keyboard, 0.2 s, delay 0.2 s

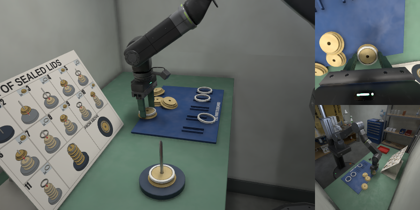R -53 430 845, 5 100 1, -40 3 -92, 62. Base. Camera 1226, -2 44 90, 100 4 0

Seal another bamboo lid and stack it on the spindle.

> r5 x10
